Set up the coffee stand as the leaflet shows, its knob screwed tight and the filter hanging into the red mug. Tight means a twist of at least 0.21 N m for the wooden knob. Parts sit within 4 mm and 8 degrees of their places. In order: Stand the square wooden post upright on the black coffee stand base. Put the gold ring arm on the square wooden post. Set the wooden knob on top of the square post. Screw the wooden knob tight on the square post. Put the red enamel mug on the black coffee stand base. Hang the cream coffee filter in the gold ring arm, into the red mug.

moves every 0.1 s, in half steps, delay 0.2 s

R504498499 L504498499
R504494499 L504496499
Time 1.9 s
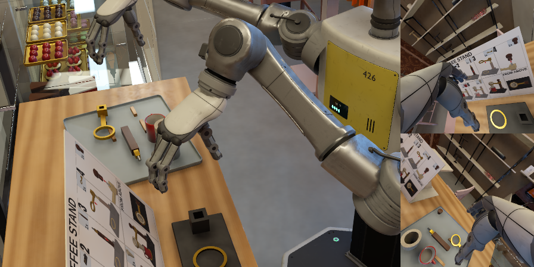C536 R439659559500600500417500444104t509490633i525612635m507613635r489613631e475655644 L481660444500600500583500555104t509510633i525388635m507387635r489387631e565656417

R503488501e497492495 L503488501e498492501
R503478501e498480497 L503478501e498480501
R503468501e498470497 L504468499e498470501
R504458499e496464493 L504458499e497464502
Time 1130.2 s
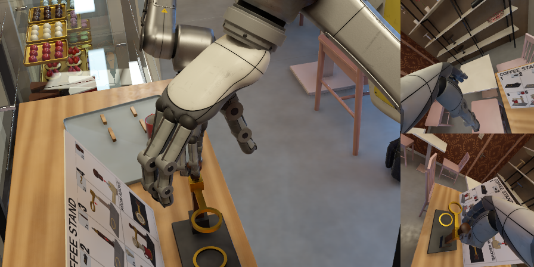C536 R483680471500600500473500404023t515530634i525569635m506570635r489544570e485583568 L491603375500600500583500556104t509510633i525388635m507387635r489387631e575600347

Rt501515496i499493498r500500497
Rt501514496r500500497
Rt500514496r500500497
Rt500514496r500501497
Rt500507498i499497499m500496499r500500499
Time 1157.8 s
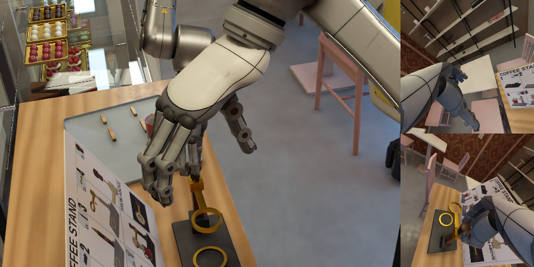C536 R483680471500600500473500404022t515531633i525569635m506569635r489544566e485583568 L491603375500600500583500556104t509510633i525388635m507387635r489387631e575600347

Rt501510497i500495499m500495498r500500499
Rt500500499i501500500m501500500r500500502
Rt500499500i500501500m500501500
hold
Rt500501500i499501500m499501500
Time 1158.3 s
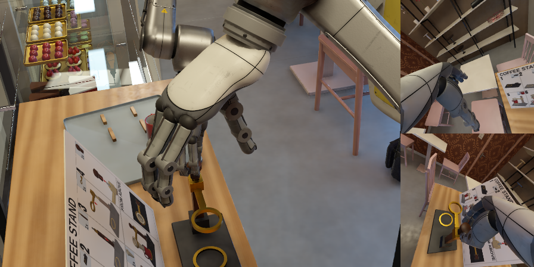C536 R483680471500600500473500404023t515530633i526569635m506569635r489544564e485583568 L491603374500600500583500556104t509510633i525388635m507387635r489387631e575600347

Rt500500499i500501500m500501500
Rt499496500i500504500m500505500
Ri500504500m500504500
hold
Rt500499500i500502500m500502500r500499502
Ri500502500r500499504
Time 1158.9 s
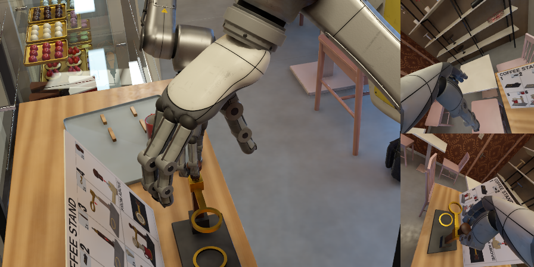C536 R483680471500600500473500404032t515526633i525573635m506574635r489544566e485583568 L491603374500600500583500556104t509510633i525388635m507387635r489387631e575600347

hold
Rt500500501m501501500r500500503
hold
Rt500502501i500498501m500496500
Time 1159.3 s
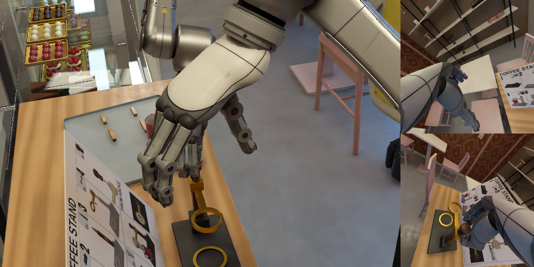C536 R483680471500600500473500404035t514525634i525576635m507577635r489543571e485583568 L491603375500600500583500556104t509510633i525388635m507387635r489387631e575600347

Rt501505500i500496500m500495500
Rt501506500i500495500m500495500
Rt501506500i500494500m500495500
Rt500505499i500498500m500498499
Rt501513496i500495498m500495497r500501498
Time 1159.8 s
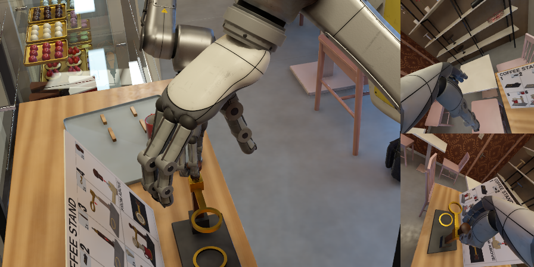C536 R483680471500600500473500404027t515529635i525572635m507571635r489543571e485583568 L491603375500600500583500556104t509510633i525388635m507387635r489387631e575600347

Rt502521493i499492497m500491496r500500497
Rt501518494i499493498m500492497r500500497
Rt501520494i499492498m499491497r500500497
Rt501520493i499491497r500500497
Rt502521493i498490497m499489496r500500497
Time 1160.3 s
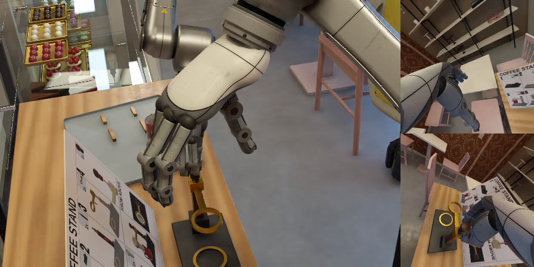C536 R483680471500600500473500404022t516532634i526570635m507570635r489543568e485583568 L491603375500600500583500556104t509510633i525388635m507387635r489387631e575600347

Rt502521493r500501497
Rt501517495i499492498m500492497r500501497
Rt500509498i500496499m500496499r500500499
Rt500501500i501500500m500501500r500499502
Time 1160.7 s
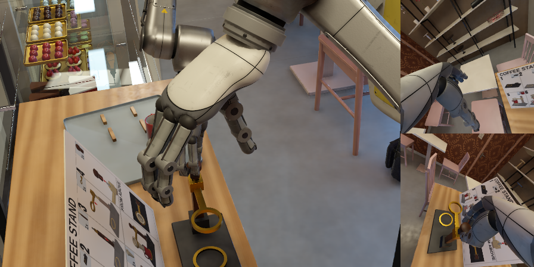C536 R483680471500600500473500404022t516532634i525570635m506569634r489544564e485583568 L491603375500600500583500556104t509510633i525388635m507387635r489387631e575600347

Rt500500499i500501500
Rt500500499m500501500
Rt500500499i500501500m500501500
Ri500502500m500501500
Rt500497500i500504500m500504500
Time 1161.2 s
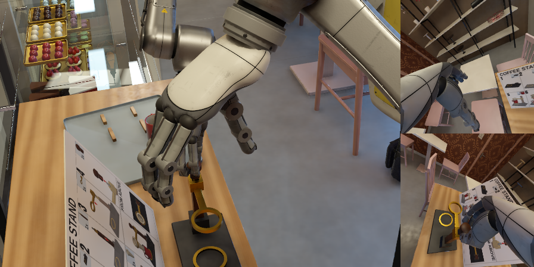C536 R483680471500600500473500404026t515529634i526571635m506571635r489543565e485583568 L491603374500600500583500556104t509510633i525388635m507387635r489387631e576600347

Ri500503500
hold
Rt500498500i500501500r500500502
Ri500502500m500501500r500500504
Rm501501500r500500504
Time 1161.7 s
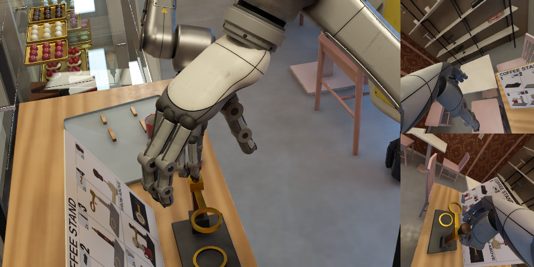C536 R483680471500600500473500404032t515526633i526574635m506575635r489543566e485583568 L491603374500600500583500556104t509510633i525388635m507387635r489387631e575600347

Rr500500503
Rt500499501r500500502
Rt500502501i500498501m500497501
Rt501504500i500496500m500496500r500500501
Rt501505500i500496500m500495500
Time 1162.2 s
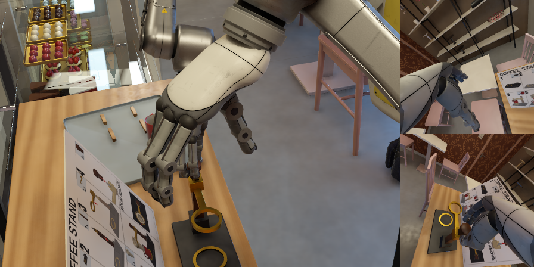C536 R483680471500600500473500404035t514525634i526576635m507575635r489543571e485583568 L491603375500600500583500556104t509510633i525388635m507387635r489387631e575600347

Rt501505500i500494500m500495500
hold
Rt500504499i499499500m500498499
Rt501512496i499497498m500495497r500500497
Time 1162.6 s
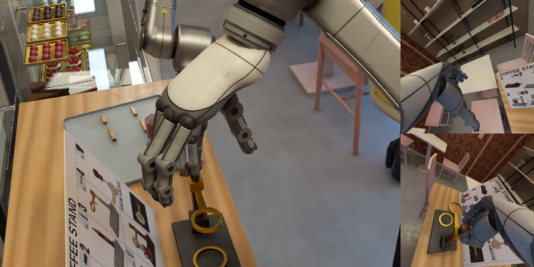C536 R483680471500600500473500404025t515529634i526570636m507571636r489543571e485583568 L491603375500600500583500556104t509510633i525388635m507387635r489387631e575600347

Rt501517495i499494498m499493497
Rt501516495i499494498m499493497r500500497
Rt501517495i499493498m499491497r500500497
Rt500513496i499495498m500493497r500500497
Rt500513496r500500497
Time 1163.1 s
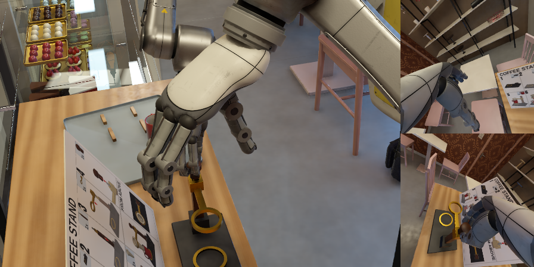C536 R483680471500600500473500404022t516532633i526570635m506570635r489543568e485583568 L491603375500600500583500556104t509510633i525388635m507387635r489387631e575600347

Rt500513496r500501497
Rt500507498i500497499m500497499r500500499
Rt500501500i500500501m499500500r500500502
Rt500499500i500501500m500501500
hold
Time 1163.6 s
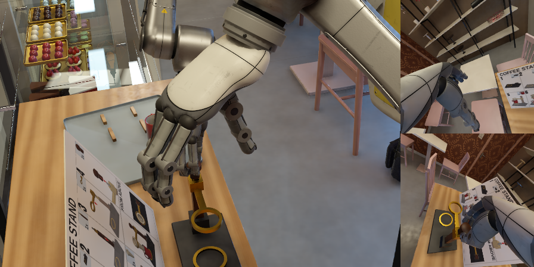C536 R483680471500600500473500404023t515531633i526570634m506570635r489544564e485583568 L491603375500600500583500556104t509510633i525388635m507387635r489387631e575600347

Ri500501500m500501500
Rt500499500i500502500m500501500
Rt500497500i500504500m500504500
Ri500503500
Rm500503500
Rt500499500i500502500m500502500r500500502
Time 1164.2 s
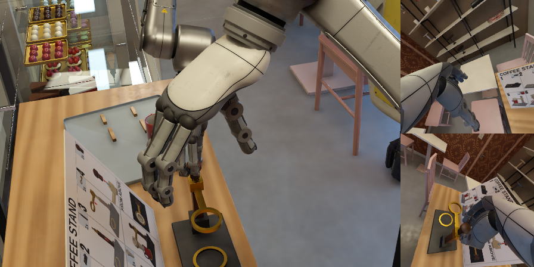C536 R483680471500600500473500404028t515528634i526572635m506572635r489544566e485583568 L491603374500600500583500556104t509510633i525388635m507387635r489387631e575600347

Rt500499500r500500504
hold
Ri500501501r500500503
hold
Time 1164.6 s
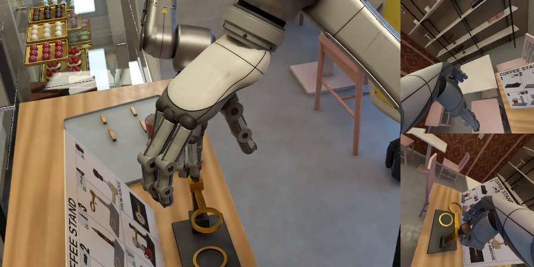C536 R483680471500600500473500404034t515526634i526576635m506576635r489544570e485583568 L491603374500600500583500556104t509510633i525388635m507387635r489387631e575600347

Rt500502501i500498501m501497501
Rt501504501i500494500m501496501
Rm500496500
Rt501505500i500495500m500495500
Rt501506499i500497499m500496499
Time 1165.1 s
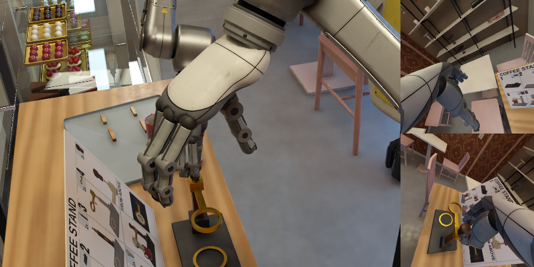C536 R483680471500600500473500404028t515529635i526572636m507573636r489544571e485583568 L491603374500600500583500556104t509510633i525388635m507387635r489387631e575600347

Rt501514496i499494498m500494498r500500497
Rt502522493i498490497m499490496
Rt501518494i499492497m499492496r500500497
Rt501518495i499491498m500491497r500500497
